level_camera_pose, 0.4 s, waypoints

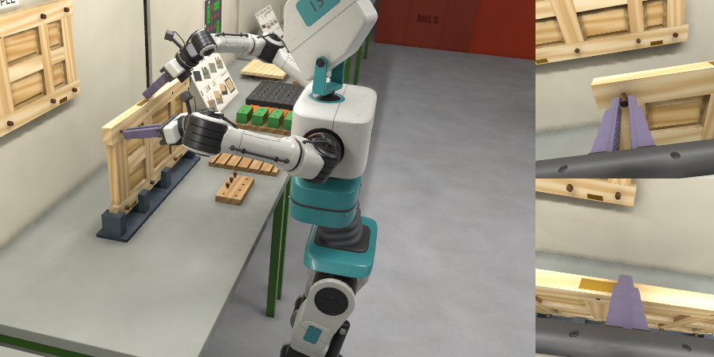R -346 572 1703, -69 70 16, 23 0 97, 0. L -356 617 1479, -94 26 23, 24 0 97, 13. Base. Camera 939, 3 45 89, 100 -6 0
R414643676431570516523500597000 L411654620406526523524500597013 B500500500

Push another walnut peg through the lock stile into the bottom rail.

R413644676431571516523500597000 L407655620406526523524500597000
